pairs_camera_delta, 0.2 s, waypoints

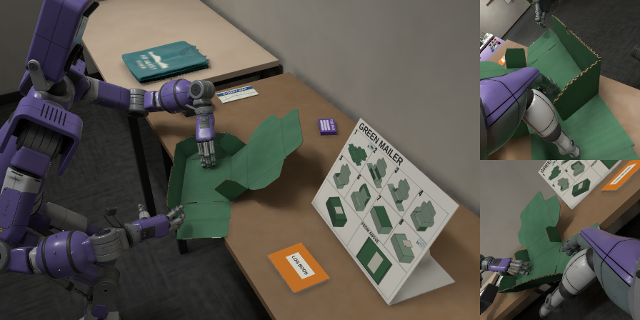R -228 140 1515, 3 -37 93, 100 7 -1, 96, tips 15 -12 123, 21 105 125, 4 106 126, -13 107 122. L -119 -20 1831, 11 80 59, -4 -59 81, 96, tips 15 12 123, 21 -106 124, 4 -107 125, -13 -107 121. Base. Camera 1818, -7 -82 -57

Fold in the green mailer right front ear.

R: position x=-36 y=+13 z=+12 rotation rx=+2.6 ry=+4.5 rz=-6.8 thumb thumb_x=+0 thumb_y=-1 thumb_z=+0 index index_x=+0 index_y=+1 index_z=+0 ring ring_x=+0 ring_y=+1 ring_z=+0 | L: position x=+0 y=+4 z=+4 rotation rx=+1.4 ry=-0.5 rz=+0.3 thumb thumb_x=+0 thumb_y=+0 thumb_z=+0 index index_x=+0 index_y=+1 index_z=+0 middle middle_x=-1 middle_y=-1 middle_z=+1 ring ring_x=+0 ring_y=+0 ring_z=+0 | base forward=+0 left=+0 turn_left=+0.0
